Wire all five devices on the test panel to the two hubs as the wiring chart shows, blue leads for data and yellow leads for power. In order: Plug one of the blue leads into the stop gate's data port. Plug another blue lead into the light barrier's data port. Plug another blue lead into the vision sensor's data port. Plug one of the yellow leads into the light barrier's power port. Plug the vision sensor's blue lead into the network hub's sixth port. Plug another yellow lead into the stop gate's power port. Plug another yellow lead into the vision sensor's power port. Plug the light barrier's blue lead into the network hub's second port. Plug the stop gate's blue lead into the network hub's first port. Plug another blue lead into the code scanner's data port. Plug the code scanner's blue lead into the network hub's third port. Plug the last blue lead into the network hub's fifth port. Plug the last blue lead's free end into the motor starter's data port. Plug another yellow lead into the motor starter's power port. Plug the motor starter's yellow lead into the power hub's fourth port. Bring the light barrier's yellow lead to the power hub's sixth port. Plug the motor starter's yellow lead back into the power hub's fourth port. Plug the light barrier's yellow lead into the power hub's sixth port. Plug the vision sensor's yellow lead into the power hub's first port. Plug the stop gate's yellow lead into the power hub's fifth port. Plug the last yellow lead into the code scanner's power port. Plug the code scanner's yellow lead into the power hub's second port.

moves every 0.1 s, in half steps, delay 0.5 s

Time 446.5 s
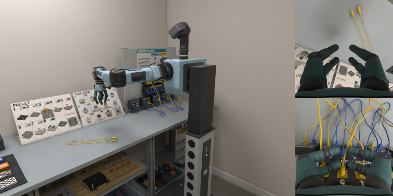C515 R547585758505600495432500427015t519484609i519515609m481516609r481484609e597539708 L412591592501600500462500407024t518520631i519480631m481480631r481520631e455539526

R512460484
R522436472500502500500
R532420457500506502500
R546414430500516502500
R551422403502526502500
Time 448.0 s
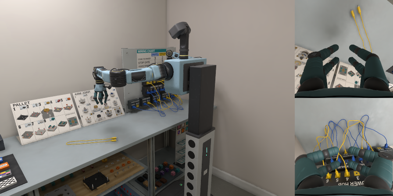C515 R553566722502600499415501447017t519483609i519517609m481517609r481483609e622536705 L413591592501600500462500407024t518520631i519480631m481480631r481520631e455538526

R445570383498518502500
R449568397498516502500
R456562412499514504500
R464554425499512504500
R472544438500510502500
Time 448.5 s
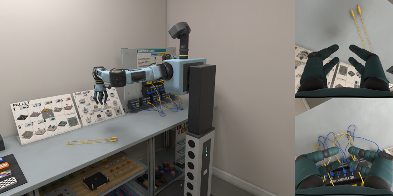C515 R542575691502600501408502462017t519483609i519516609m481517609r481483609e614540707 L412591592501600500462500407024t518520631i519480631m481480631r481520631e455538526

R478534451500508502500
R487522470
hold
hold
hold
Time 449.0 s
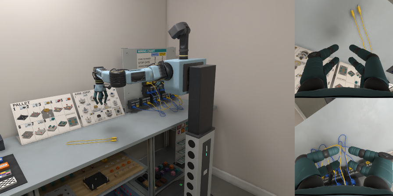C515 R531589671501600501404501473017t519483609i519516609m481517609r481483609e598546708 L412591592501600500462500407024t518520631i519480631m481480631r481520631e455539526

R504500499
hold
hold
B500502501
B499505502
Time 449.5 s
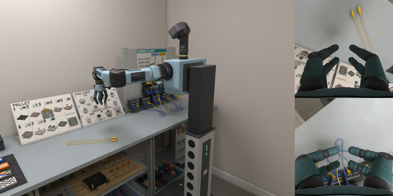C515 R528594665501600501403501476017t519483609i519516609m481517609r481483609e592549706 L412591591501600500462500407024t518520631i519480631m481480631r481520631e455539526

B499507502
B499508503
B499509503
B499510503
B499509503
B499508503
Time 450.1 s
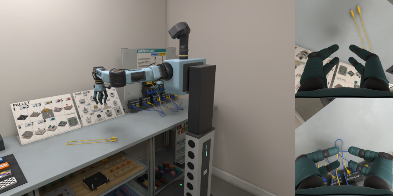C515 R527594664500600501403501476017t519483609i519516609m481517609r481483609e591549706 L412591591501600500463500407024t518520631i519480631m481480631r481520631e454539525

B499507503
hold
B500502501
hold
hold
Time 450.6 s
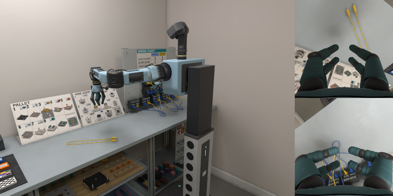C515 R523594660501600501403501475017t519483609i519516609m481517609r481483609e587549702 L408591585501600500464500407024t518520631i519480631m481480631r481520631e452539520

hold
hold
hold
hold
hold
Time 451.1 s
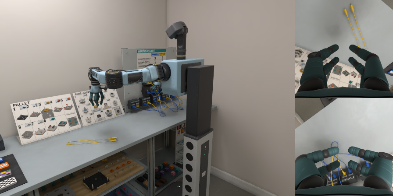C515 R522594658501600501403501474017t519483609i519516609m481517609r481483609e585549701 L407591583501600500464500407024t518520631i519480631m481480631r481520631e451539518

hold
hold
hold
hold
hold
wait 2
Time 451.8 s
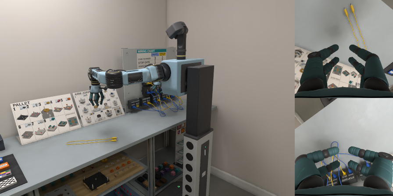C515 R522594658501600501403501474017t519483609i519516609m481517609r481483609e585549701 L407591583501600500464500407024t518520631i519480631m481480631r481520631e451539518

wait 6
B498505501
B495516503
B492528505
B489539506
B487547508
B485552509
B484555509
B484554509
B485550508
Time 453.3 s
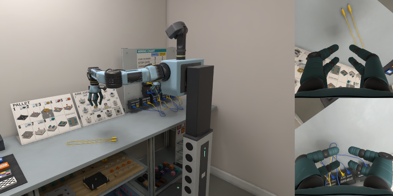C515 R519594653500600500404500474017t519483609i519517609m481517609r481483609e581549696 L405590577500600499465499406024t518520631i519480631m481480631r481520631e448539512

B487544507
B489535506
B493524505
B497512502
B502509507
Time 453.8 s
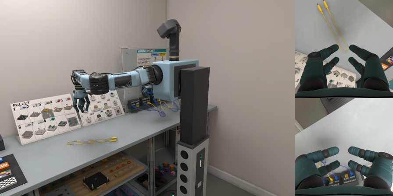C515 R500594623501600501405501470017t519483609i519516609m481517609r481483609e560549667 L388591543501600500468500405024t518520631i519480631m481480631r481520631e434539478

B510517521
B518530537
B523539547
B523541548
B520534541
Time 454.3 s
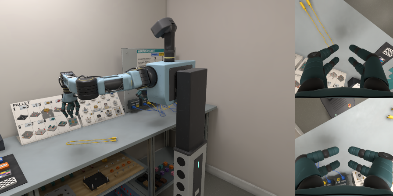C515 R492594609501600501405501469017t519483609i519517609m481517609r481483609e553549657 L382591527501600501470501405024t518520631i519480631m481480631r481520631e430539467

B512521525
hold
hold
hold
hold
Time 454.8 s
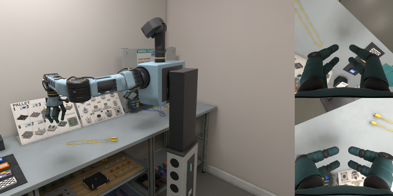C515 R465594597501600501410501457017t519483609i519517609m481517609r481483609e519549651 L367592502501600500482500402024t518520631i519480631m481480631r481520631e423539447

hold
hold
hold
hold
hold
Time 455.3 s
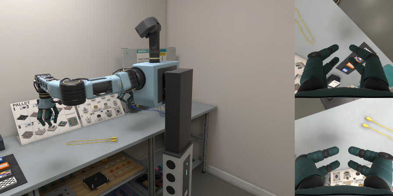C515 R460594593500600501412500453017t519483609i519516609m481517609r481483609e509549649 L366589494500600500486500401024t518520631i519480631m481480631r481520631e421539440

hold
hold
hold
hold
R499496494500508500500
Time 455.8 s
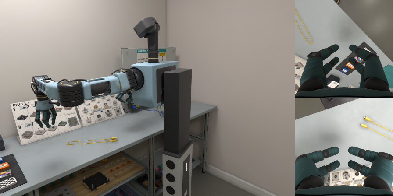C515 R457594592500600501412501453017t519483609i519516609m481517609r481483609e509549649 L363591492501600500487500401024t518520631i519480631m481480631r481520631e421539440

R494494491500518500500
R483502482500532500500
R474514474500542500500
R466532467498552500500
R463542461498562500500
